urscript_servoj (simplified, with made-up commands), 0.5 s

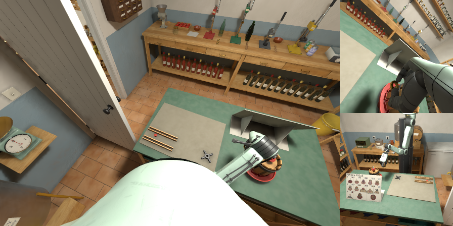R joints 57 11 114 8 -88 -24, 402 -428 230, -8 -11 -99, 83 -55 -1, 11, tips 23 35 129, 24 75 131, 8 54 75, -14 52 68. Torso joints 843. Base. Camera 104 2 944, 59 2 -80, 3 -100 0
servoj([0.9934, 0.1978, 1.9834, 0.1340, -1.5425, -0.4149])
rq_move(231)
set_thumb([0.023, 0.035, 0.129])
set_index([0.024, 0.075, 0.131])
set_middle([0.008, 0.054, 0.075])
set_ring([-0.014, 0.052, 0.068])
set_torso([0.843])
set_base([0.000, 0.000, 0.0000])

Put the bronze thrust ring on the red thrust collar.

servoj([1.1165, 0.4136, 1.7332, 0.0164, -1.5001, -0.2592])
rq_move(255)
set_thumb([0.023, 0.040, 0.126])
set_index([0.024, 0.069, 0.128])
